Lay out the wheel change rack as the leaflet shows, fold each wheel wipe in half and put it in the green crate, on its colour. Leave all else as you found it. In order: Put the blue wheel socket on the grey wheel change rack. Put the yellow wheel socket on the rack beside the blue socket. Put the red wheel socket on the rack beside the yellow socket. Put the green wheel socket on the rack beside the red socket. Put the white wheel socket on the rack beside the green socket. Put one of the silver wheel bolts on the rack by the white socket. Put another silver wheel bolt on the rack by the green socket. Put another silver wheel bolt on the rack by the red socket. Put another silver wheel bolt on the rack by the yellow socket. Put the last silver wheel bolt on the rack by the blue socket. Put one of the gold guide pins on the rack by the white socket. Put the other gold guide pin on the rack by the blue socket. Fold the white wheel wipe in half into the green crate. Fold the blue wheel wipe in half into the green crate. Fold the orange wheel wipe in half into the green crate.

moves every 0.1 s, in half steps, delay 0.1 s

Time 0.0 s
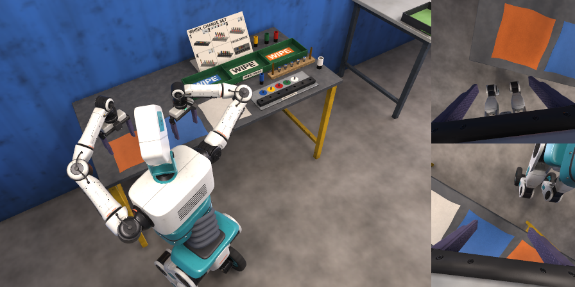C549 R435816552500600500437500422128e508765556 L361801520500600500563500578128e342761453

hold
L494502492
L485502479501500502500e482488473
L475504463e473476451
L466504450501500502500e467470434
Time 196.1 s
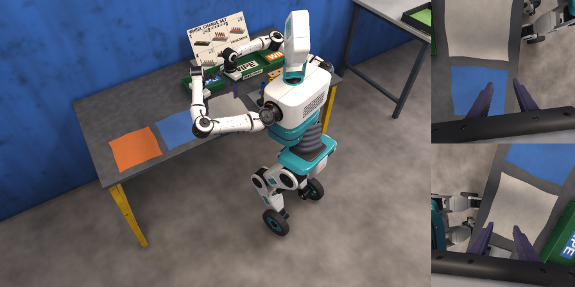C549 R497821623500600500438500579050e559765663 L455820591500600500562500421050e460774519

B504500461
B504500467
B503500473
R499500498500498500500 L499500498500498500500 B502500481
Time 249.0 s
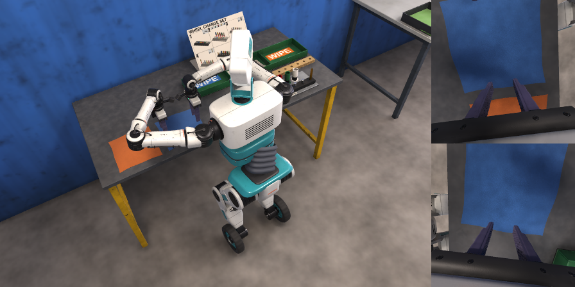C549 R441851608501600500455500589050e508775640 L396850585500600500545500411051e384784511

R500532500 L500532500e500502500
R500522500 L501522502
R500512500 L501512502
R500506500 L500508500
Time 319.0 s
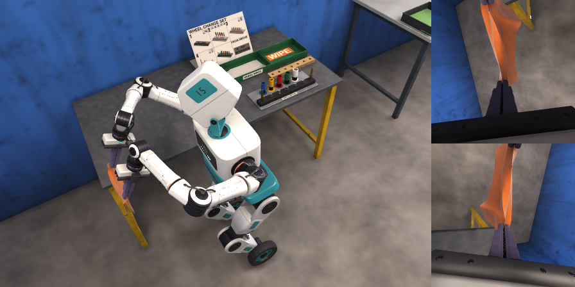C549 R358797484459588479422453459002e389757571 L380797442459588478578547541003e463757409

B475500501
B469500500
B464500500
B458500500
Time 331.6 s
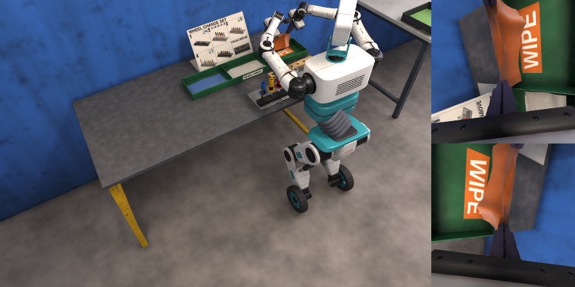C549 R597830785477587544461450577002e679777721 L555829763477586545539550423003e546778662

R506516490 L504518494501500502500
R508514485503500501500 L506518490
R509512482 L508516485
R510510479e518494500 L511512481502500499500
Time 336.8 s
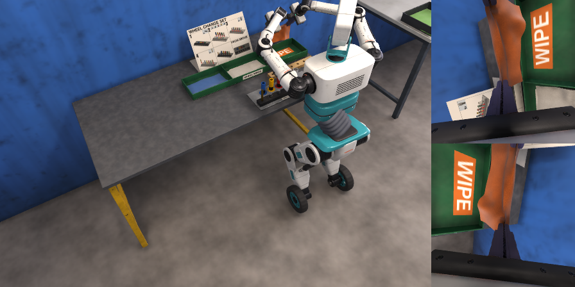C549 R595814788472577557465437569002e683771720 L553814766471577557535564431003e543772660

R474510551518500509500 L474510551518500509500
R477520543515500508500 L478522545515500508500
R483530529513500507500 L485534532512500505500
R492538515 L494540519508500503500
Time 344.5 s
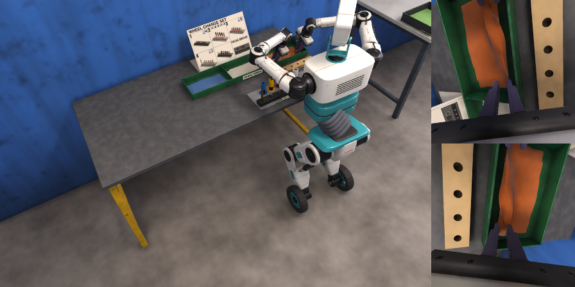C549 R611849758484593533458463583018e695778722 L569849735482593534542538418019e533782655

R505472493 L506472490499500498500
R505468493 L506466490
R504462489497500499500 L504460491496502497500
R504456489 L504456491495502498500
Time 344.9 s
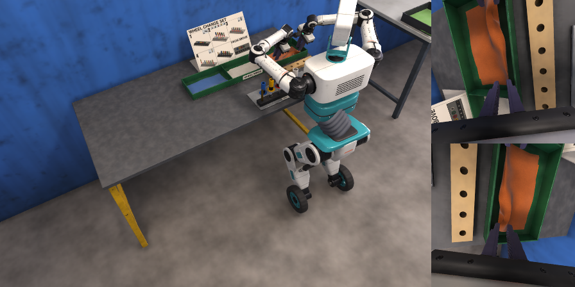C549 R612843756484593533458463583018e697776721 L570842733483593533542537418019e533778654

R504452491495500498500 L503450492492500497500
R504446494492500497500 L503446496492500497500
R502450495493500495500 L503450496494500496500
R503458496494500496500 L502458495494500496500
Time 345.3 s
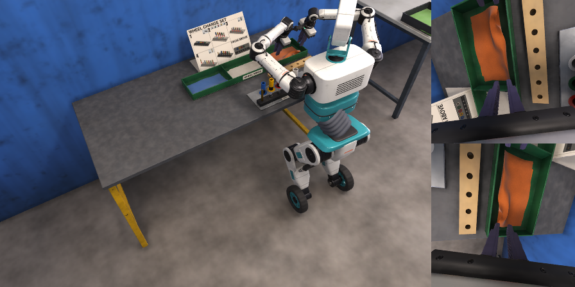C549 R613832754485594530457467584018e697771720 L571831732485595529542532415019e534773654

R501468497496500497500 L500468496
R501480497497500499500 L502476499497500499500
R499490498
hold
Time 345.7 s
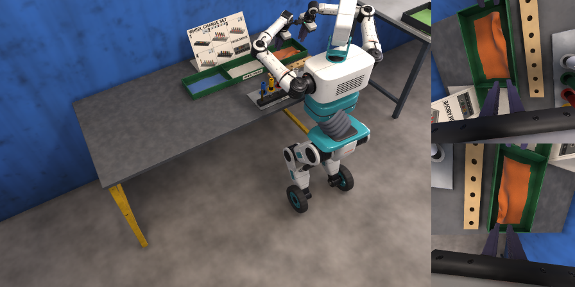C549 R613824753487596526457471585018e695768719 L571824731487596525543528414019e536770654

L500500500
hold
R498502501499500498503 L499498498500500500504
R495508507496500497500 L490496494496500497500
R491516513494500496494 L480492488491500496500
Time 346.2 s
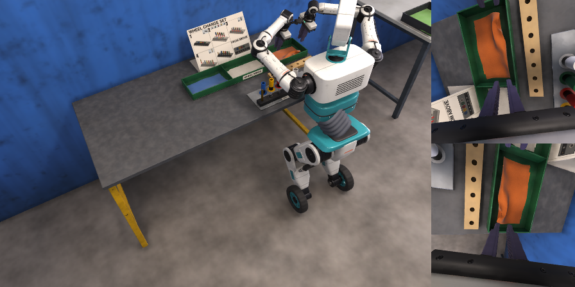C549 R613824753487596526457471585018e695768719 L571823731487596525543528414019e536770654

R484526522490500494500 L469488482486498494500
R479532529485500492491 L462484474482498491505
R474538533484500490500 L457482468481500489500
R473540536484500490486 L456480466481500489508
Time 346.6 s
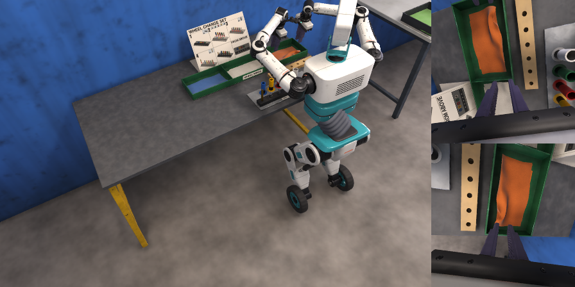C549 R610829757491598518456480587021e686771720 L565821727492598515545517412028e534770653

R473540536485500492500 L456478466482500491500
R475540535486502494500 L458478465486500494514
R479540529490500494500 L457478464492500497500e482478473
R483540520493500495500 L457476464495500498514e478472466
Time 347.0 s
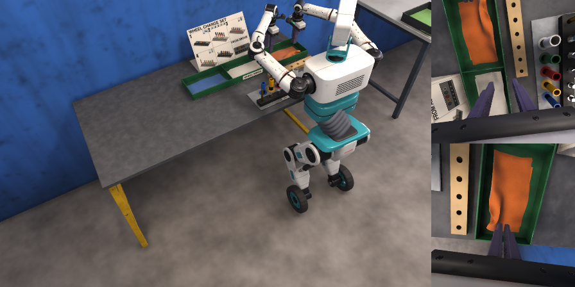C549 R604838765498600504455495589005e666778719 L555816719499600503545503411050e531769650

R488540513 L461474464e478476466
R493538508499500498505 L466474464498500501511e478474462
R495536507499500498505 L468476464e481478463
R494532505502500499505 L470478468500500500505e482486469
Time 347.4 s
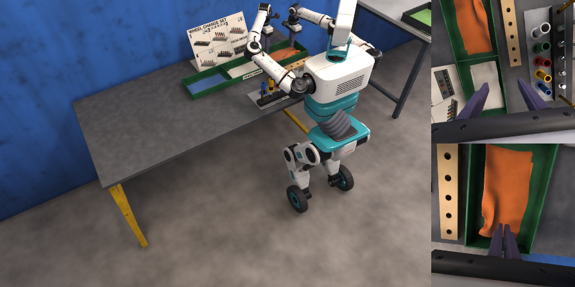C549 R601847768501600500455501589005e653784714 L547810711500600501545501411075e526763641

R496532504503500501505 L477486476e486492478
R497530504501500502496 L486490485e494490483
R500522496500500500500 L494496492
R504514487 L496498497
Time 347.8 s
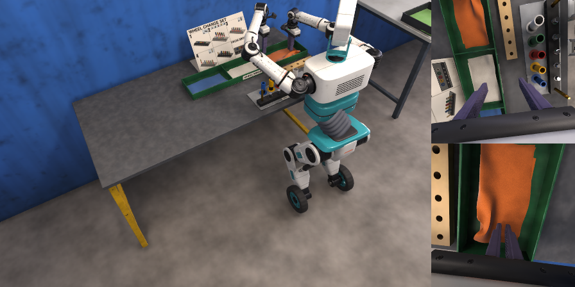C549 R600854769500600500455500589009e651788713 L542807706500600501545501411080e523760635

R510506484
R511502481
R510500479
R510500479
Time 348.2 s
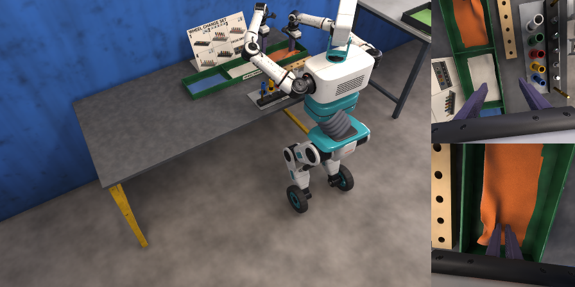C549 R602856765501600501455500589004e660788718 L541807705500600501545501411080e523760635

R510500479
R510500479
R511500481
R511500481
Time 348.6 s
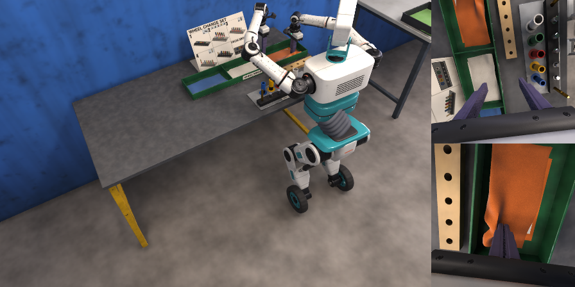C549 R604856761501600501455500589002e667786720 L541807705500600501545501411080e523760635

R510500479
R510500479
R511500481e520490503
R511500481
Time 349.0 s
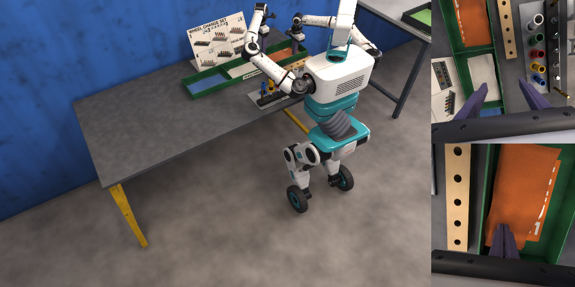C549 R606856756501600500455500589002e672786721 L541807705500600501545501411080e523760635

R509494482
R508488485
R504476491
R500466496
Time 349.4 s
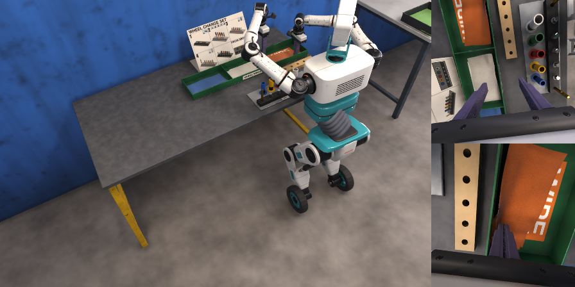C549 R608855753501600501455500589002e676783722 L541807705500600500545501411080e523760635

R498460501
R499458503
R500452504
R500448504
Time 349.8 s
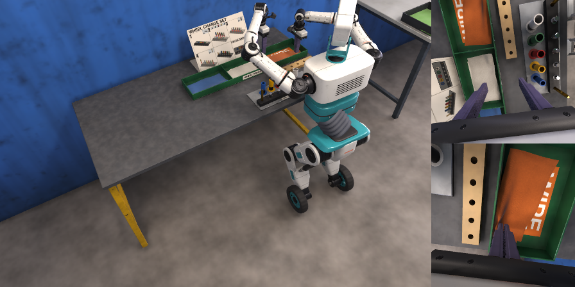C549 R608847753501600500455500589002e676780721 L541807705500600501545501411080e523760635

R500442504
R499438503
R499440503
R502448504
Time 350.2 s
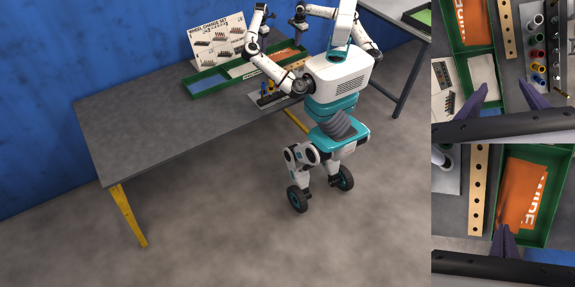C549 R608834754500600500455500589002e675774720 L541807705500600501545501411080e523760635

R500460504
R499474503
R500486500
hold
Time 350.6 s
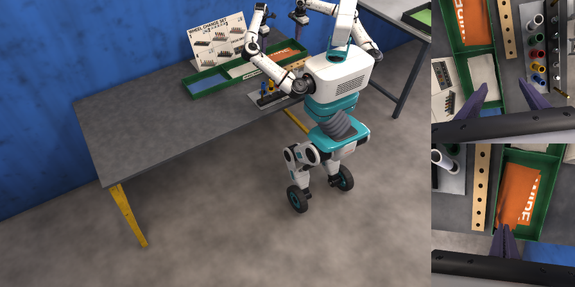C549 R608825754501600500455500589002e672770718 L541807705500600501545501411080e523760635

hold
hold
hold
R498512505
R496524509
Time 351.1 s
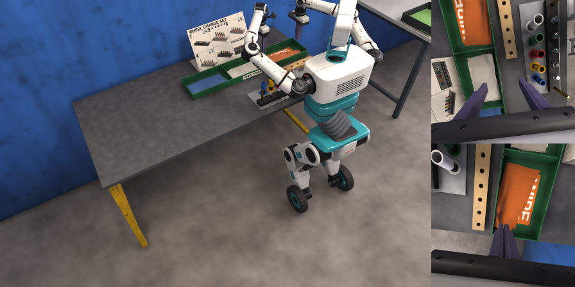C549 R608824754501600500455500589002e672770718 L541807705500600501545501411080e523760635

R495536512
R496546513
R494554514
R494556514
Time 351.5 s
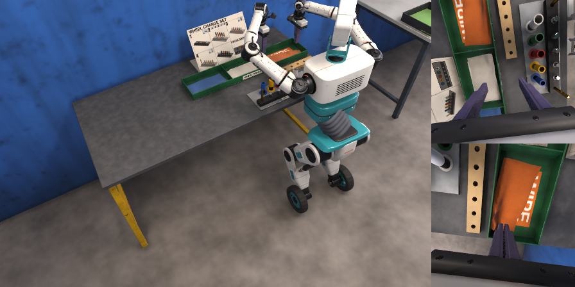C549 R607833757501600500455500589002e671774719 L541807705500600501545501411080e523760635

R496554513501502502500
R496550511
R498542510
R496538506
